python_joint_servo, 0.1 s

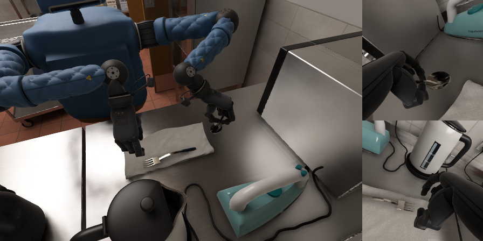R joints 106 -1 -88 87 63 -93 106, 539 101 88, -1 16 -99, 96 -29 -6, 17, tips 17 23 108, 26 69 109, 6 44 75, -13 40 67. L joints 125 59 -121 122 57 -100 124, 518 393 61, 13 12 -98, -43 -89 -16, 0, tips 17 -35 107, 24 -52 108, 6 -45 64, -13 -42 57. Torso joints 285. Camera 903 108 553, -65 23 -72, 34 94 -1
right.servo_j([1.849, -0.025, -1.541, 1.511, 1.092, -1.629, 1.857])
right.gripper.move(0.017)
right.move_thumb(0.017, 0.023, 0.108)
right.move_index(0.026, 0.069, 0.109)
right.move_middle(0.006, 0.044, 0.075)
right.move_ring(-0.013, 0.040, 0.067)
left.servo_j([2.188, 1.032, -2.108, 2.124, 0.993, -1.743, 2.168])
left.gripper.move(0.000)
left.move_thumb(0.017, -0.035, 0.107)
left.move_index(0.024, -0.052, 0.108)
left.move_middle(0.006, -0.045, 0.064)
left.move_ring(-0.013, -0.042, 0.057)
torso.move(0.285)

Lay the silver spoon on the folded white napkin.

right.servo_j([1.883, 0.128, -1.516, 1.698, 1.128, -1.655, 1.781])
right.gripper.move(0.021)
right.move_thumb(0.017, 0.021, 0.108)
right.move_index(0.026, 0.072, 0.109)
left.servo_j([2.190, 0.963, -2.096, 2.186, 1.011, -1.725, 2.183])
left.move_thumb(0.018, -0.038, 0.105)
left.move_index(0.024, -0.049, 0.106)
left.move_ring(-0.013, -0.041, 0.057)
